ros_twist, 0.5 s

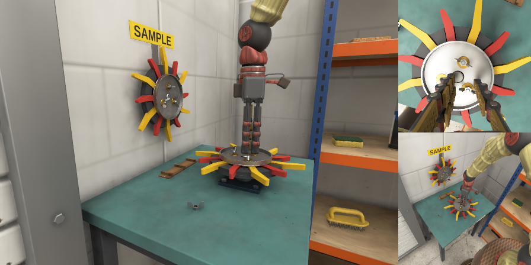R 529 -206 107, 0 0 -100, 31 -95 0, 35. Base. Camera 430 372 260, 39 -90 -21, -92 -39 0

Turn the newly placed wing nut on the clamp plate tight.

twist: {linear: {x: -0.073, y: 0.004, z: 0.001}, angular: {x: 0.00, y: 0.00, z: 0.00}}
gripper: {position: 0.035}
cmd_vel: {linear: {x: 0.000, y: 0.000}, angular: {z: 0.000}}
